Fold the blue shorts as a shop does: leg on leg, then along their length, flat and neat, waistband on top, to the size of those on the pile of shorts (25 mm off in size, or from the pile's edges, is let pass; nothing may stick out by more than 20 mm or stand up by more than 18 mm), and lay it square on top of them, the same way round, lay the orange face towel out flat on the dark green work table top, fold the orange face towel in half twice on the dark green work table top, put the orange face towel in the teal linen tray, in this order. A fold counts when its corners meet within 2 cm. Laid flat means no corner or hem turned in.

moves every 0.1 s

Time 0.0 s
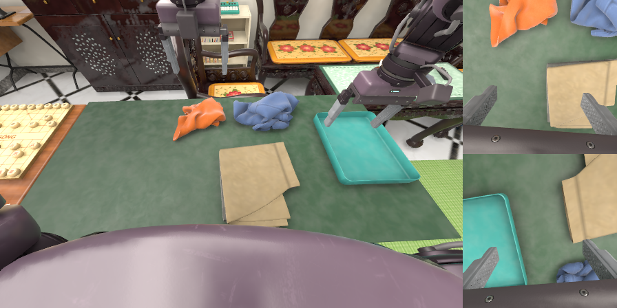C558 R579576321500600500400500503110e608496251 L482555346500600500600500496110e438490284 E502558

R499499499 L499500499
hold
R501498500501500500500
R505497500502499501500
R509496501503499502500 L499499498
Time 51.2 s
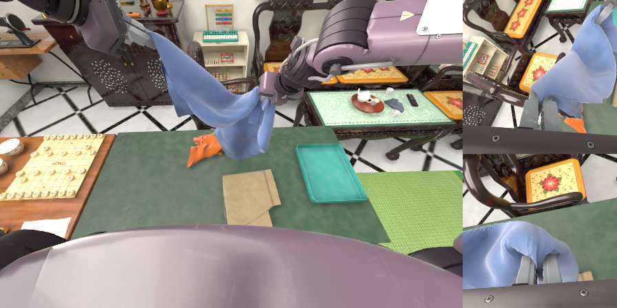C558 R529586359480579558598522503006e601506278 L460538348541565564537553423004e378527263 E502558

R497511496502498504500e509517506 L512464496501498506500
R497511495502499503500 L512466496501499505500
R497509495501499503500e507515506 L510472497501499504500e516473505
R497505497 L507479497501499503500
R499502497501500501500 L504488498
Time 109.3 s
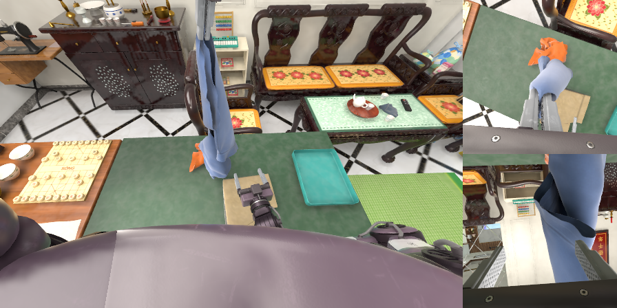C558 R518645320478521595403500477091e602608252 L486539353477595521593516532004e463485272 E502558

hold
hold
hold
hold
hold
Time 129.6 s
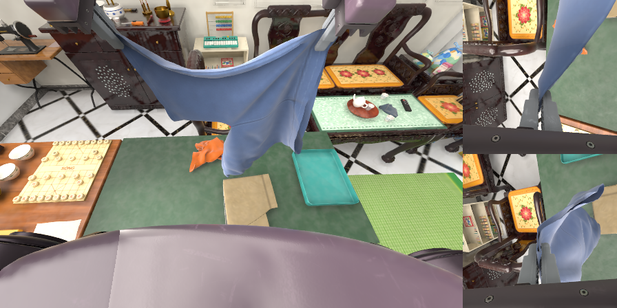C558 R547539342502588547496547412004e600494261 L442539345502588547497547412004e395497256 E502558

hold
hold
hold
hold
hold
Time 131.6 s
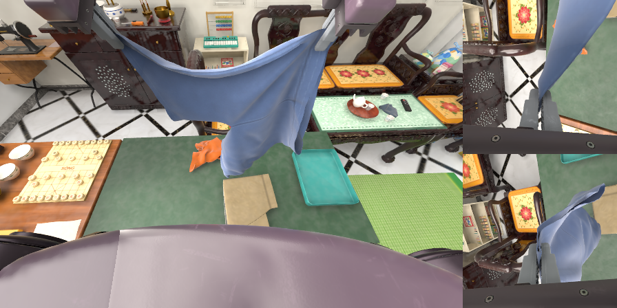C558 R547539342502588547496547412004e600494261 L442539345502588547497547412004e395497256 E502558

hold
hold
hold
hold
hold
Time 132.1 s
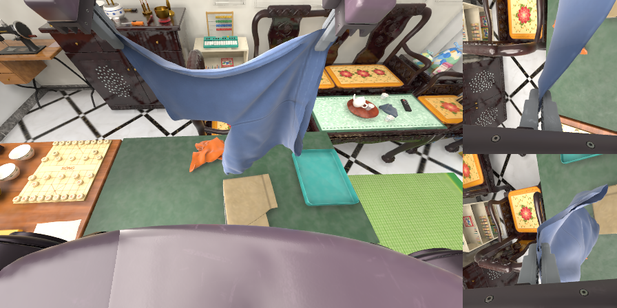C558 R547539342502588547496547412004e600494261 L442539345502588547497547412004e395497256 E502558

hold
hold
hold
hold
hold
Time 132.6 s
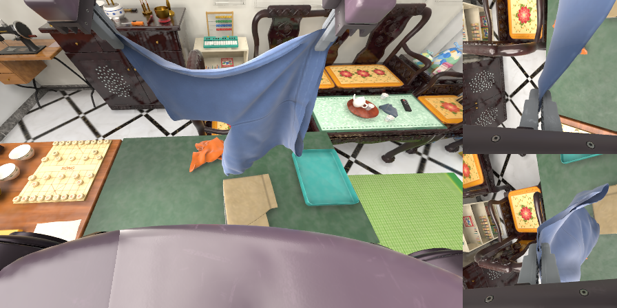C558 R547539342502588547496547412004e600494261 L442539345502588547497547412004e395497256 E502558

E508500
E527502
E556504
E587506
E615507
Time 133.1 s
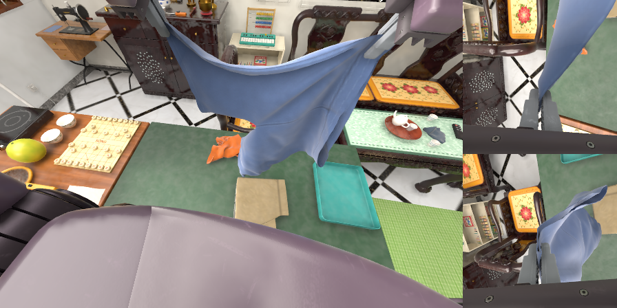C559 R574538327514588545474547416004e604493235 L472539357514588544474547415004e405496283 E517559

E637509
E651510
E656510
E652510
E638509
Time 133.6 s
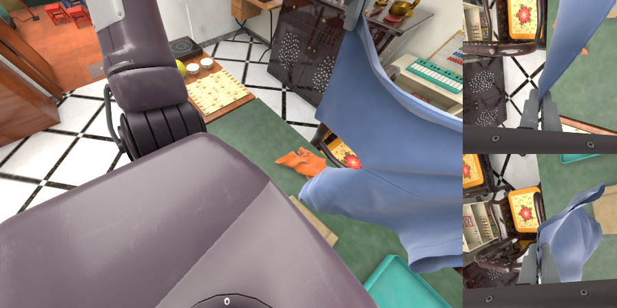C562 R618538255540588524424547455004e579493167 L562538345540588524424547454004e463496336 E559561

E616507
E587505
E554503
hold
hold
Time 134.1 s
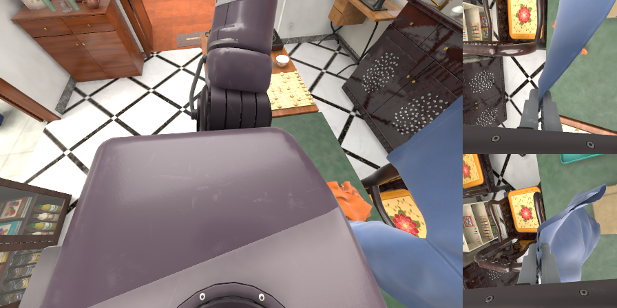C563 R615537202547588503412547494004e541492140 L605538307546588503412547493004e512495343 E586563

hold
hold
hold
hold
hold
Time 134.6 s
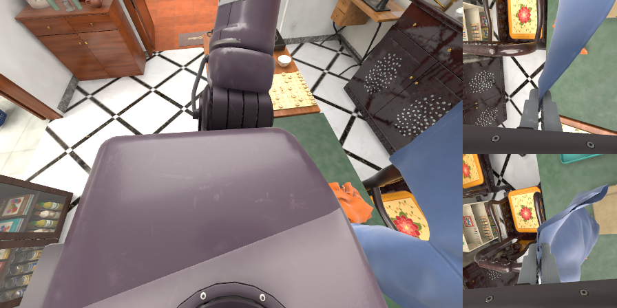C563 R614537201547588503412547494004e540492140 L606538306546588503412547494004e513495343 E586563

hold
hold
hold
hold
hold
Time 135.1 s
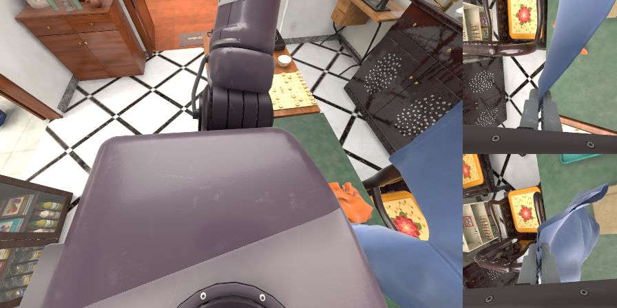C563 R614537201547588503412547494004e540492140 L606538306547588503412547494004e513495343 E586563

hold
hold
hold
hold
hold
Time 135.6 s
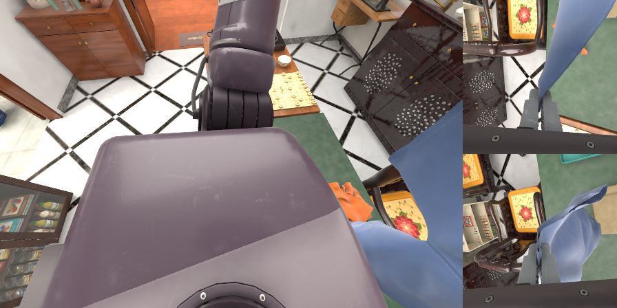C563 R614537201547588503412547494004e540492140 L606538306547588503412547494004e513495343 E586563

hold
hold
hold
hold
hold
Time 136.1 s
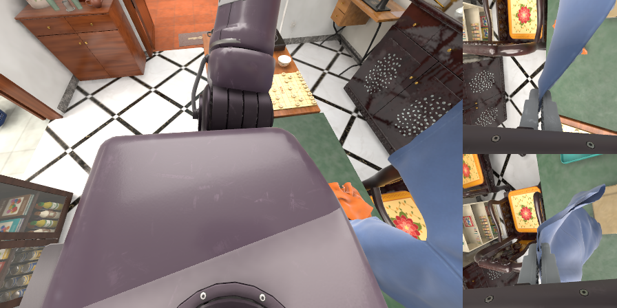C563 R614537201547588503412547494004e540492140 L606538306547588503412547494004e513495343 E586563

hold
hold
hold
hold
hold
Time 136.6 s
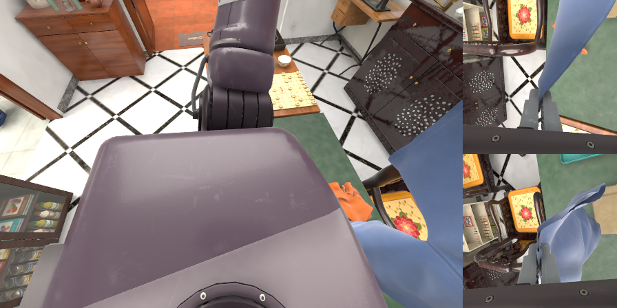C563 R614537201547588503412547494004e540492140 L606538306547588503412547494004e513495343 E586563

hold
hold
hold
hold
hold
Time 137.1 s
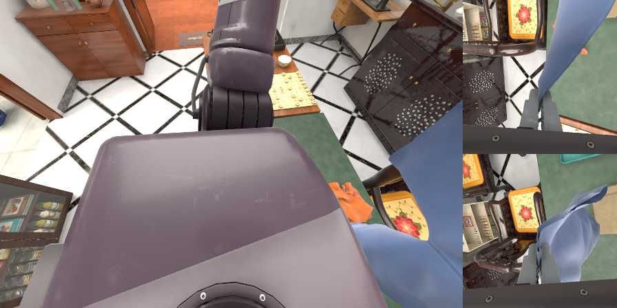C563 R614537201547588503412547494004e540492140 L606538306547588503412547494004e513495343 E586563

hold
hold
hold
hold
hold
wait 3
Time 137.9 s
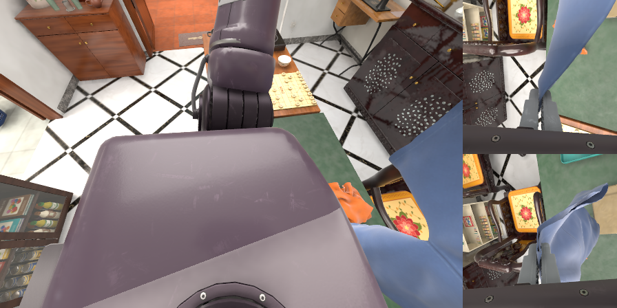C563 R614537201547588503412547494004e540492140 L606538306547588503412547494004e513495343 E586563

hold
hold
hold
hold
hold
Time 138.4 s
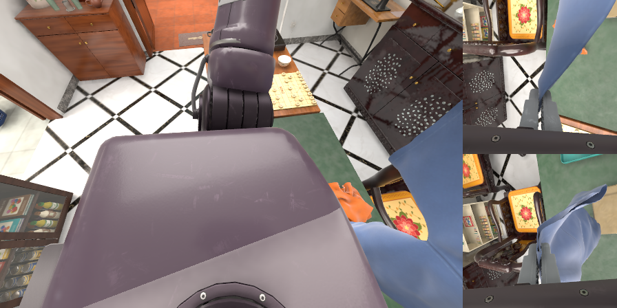C563 R614537201547588503412547494004e540492140 L606538306547588503412547494004e513495343 E586563

hold
hold
hold
hold
hold
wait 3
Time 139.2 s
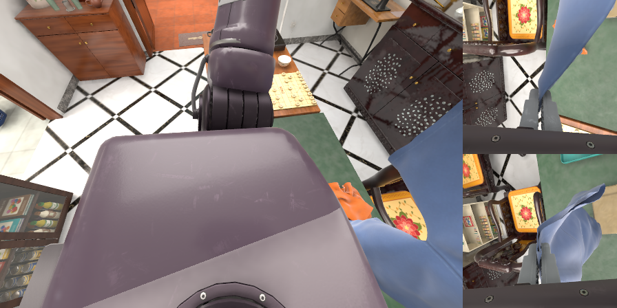C563 R614537201547588503412547494004e540492140 L606538306547588503412547494004e513495343 E586563

hold
hold
hold
hold
E494500
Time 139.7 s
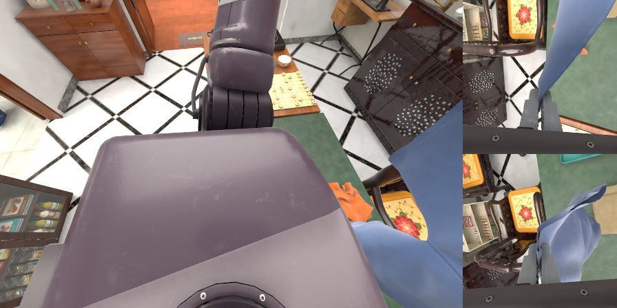C563 R614537201547588503412547494004e540492140 L606538306547588503412547494004e513495343 E586563

E475499
E447497
E416495
E387493
E364491
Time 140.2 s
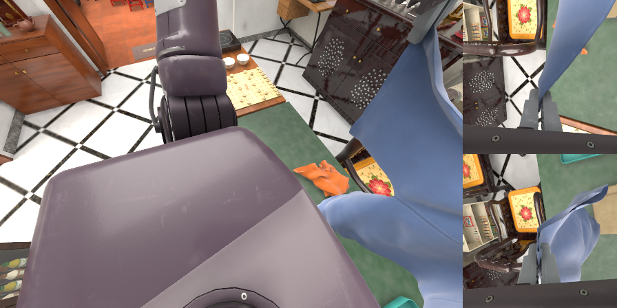C562 R619538229545588515416547473004e562492152 L585538329544588514416547472004e486495342 E572562

E350490
E344490
E348490
E361491
E382492
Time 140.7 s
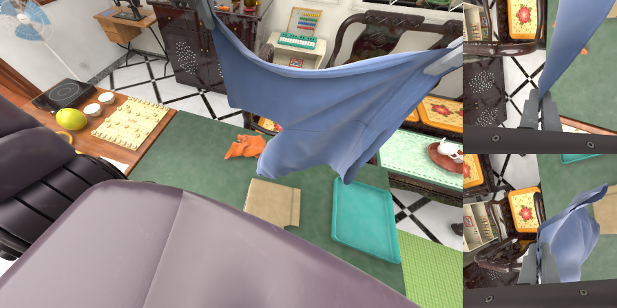C559 R580538322517588544468547418004e604493228 L481539358517588543468547417004e408496290 E521559

E410494
E443496
hold
hold
hold
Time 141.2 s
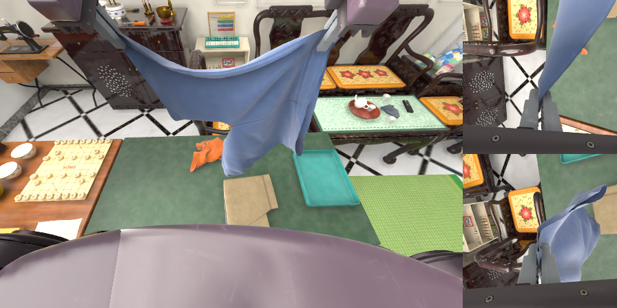C558 R548539342502588547496547412004e600494261 L442539345502588547496547412004e395497257 E502558

hold
hold
hold
hold
hold
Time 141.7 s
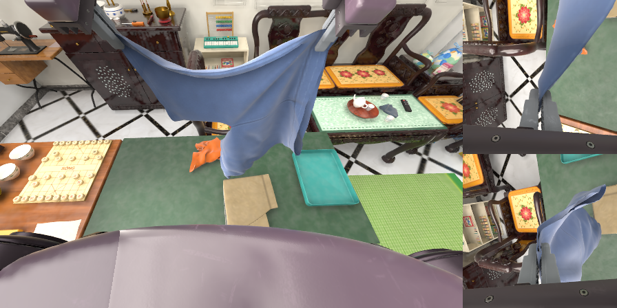C558 R548539342502588547496547412004e600494261 L442539345502588547497547412004e395497256 E502558

hold
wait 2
B500502500
B500507501
B499515502
B498523503
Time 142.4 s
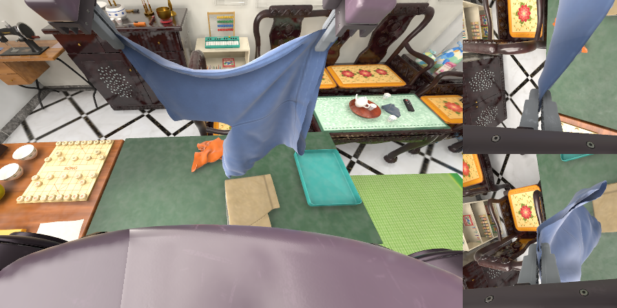C558 R547539342501588547496547412004e600494261 L442539345502589547496547412004e394497256 E502558

B497531503
B497538504
B497544505
B497549506
B496552506
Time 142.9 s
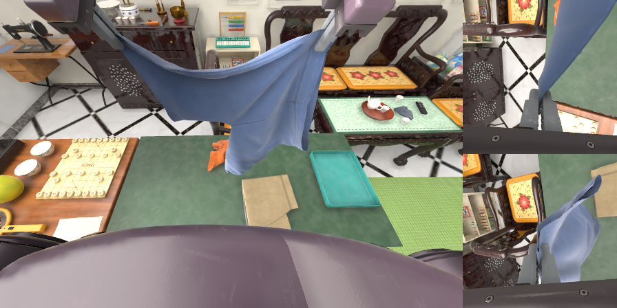C558 R547539342502588547496547412004e603493261 L442539345502588547497547412004e398497257 E502558

B496555506
B496558506
B496559507
B495559507
B496558507
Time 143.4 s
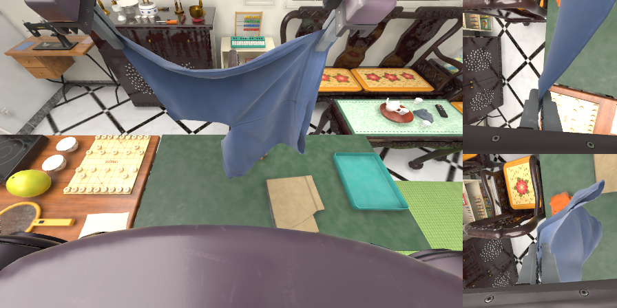C558 R548539342502588547496547412004e604494261 L442539345502588547497547412004e399497256 E502558

B496555506
B496551506
B496547505
B497542505
B498536504
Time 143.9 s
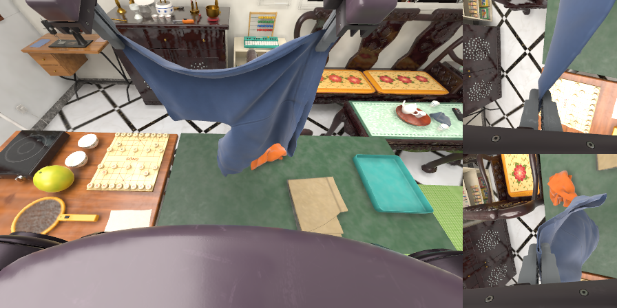C558 R548539342502588547496547412004e604494261 L442539345502588547497547412004e398497257 E502558

B498529503
B498521502
B499513502
B500506501
hold
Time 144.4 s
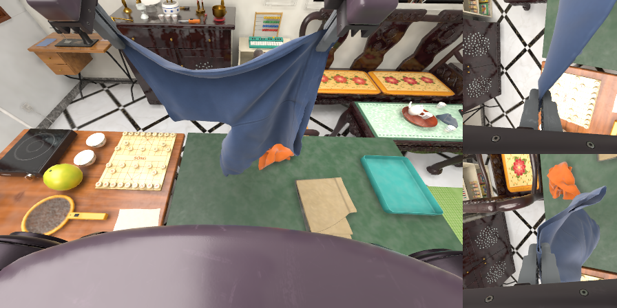C558 R548539342502588547496547412004e602494261 L443539345502588547497547412004e397496257 E502558

hold
hold
L498499498
hold
hold
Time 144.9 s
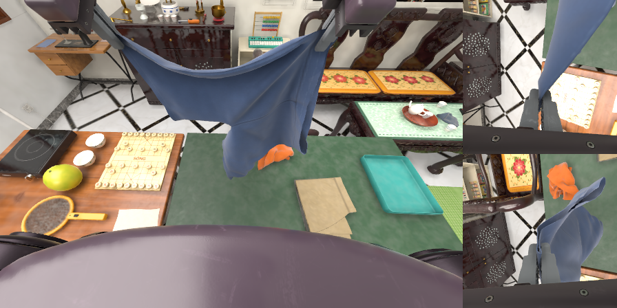C558 R547539342502588547496547412004e600494261 L442539345502588547497547412004e395497256 E502558

hold
hold
hold
hold
hold
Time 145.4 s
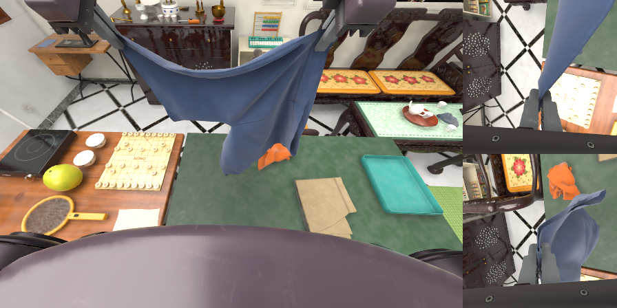C558 R548539342502588547496547412004e600494261 L442539345502588547497547412004e395497256 E502558

hold
hold
R500499498
hold
hold
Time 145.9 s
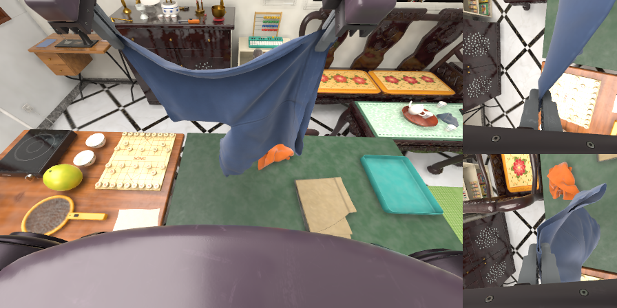C558 R548539342502588547496547412004e600494261 L442539345502588547497547412004e395497256 E502558

hold
hold
hold
hold
hold
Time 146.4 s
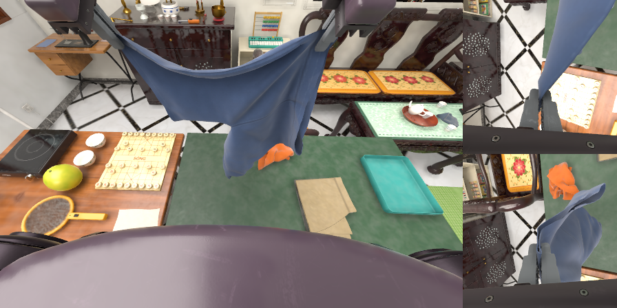C558 R548539342502588547496547412004e600494261 L442539345502588547497547412004e395497256 E502558

hold
hold
hold
hold
hold
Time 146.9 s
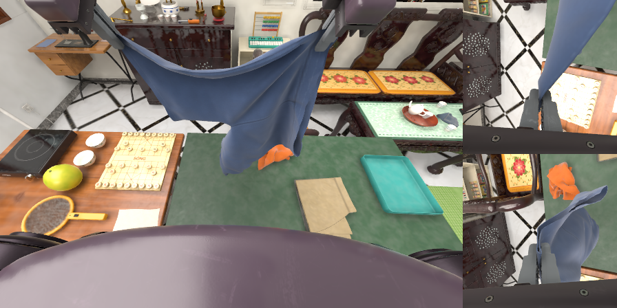C558 R548539342502588547496547412004e600494261 L442539345502588547497547412004e395497256 E502558

hold
hold
hold
hold
hold
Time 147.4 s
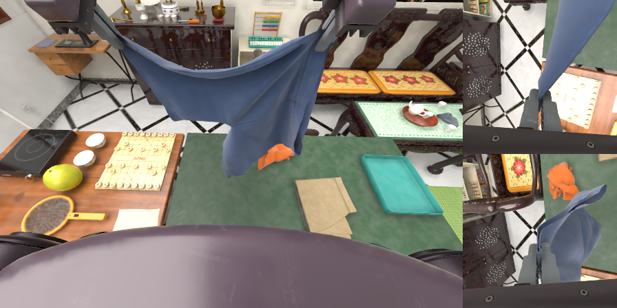C558 R548539342502588547496547412004e600494261 L442539345502588547497547412004e395497256 E502558

hold
hold
hold
hold
hold
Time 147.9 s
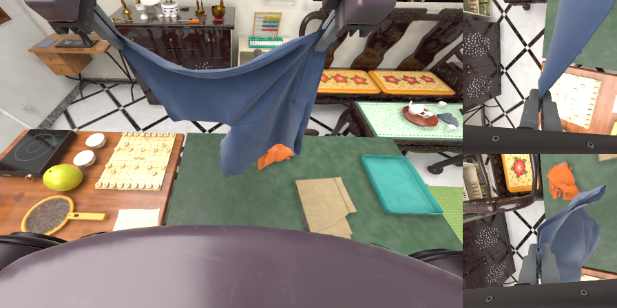C558 R548539342502588547496547412004e600494261 L442539345502588547497547412004e395497256 E502558

hold
hold
hold
hold
hold
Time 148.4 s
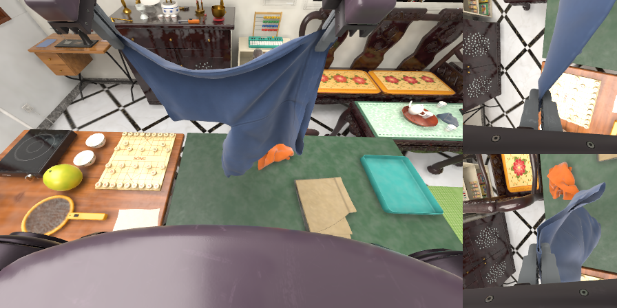C558 R548539342502588547496547412004e600494261 L442539345502588547497547412004e395497256 E502558

hold
hold
hold
hold
hold
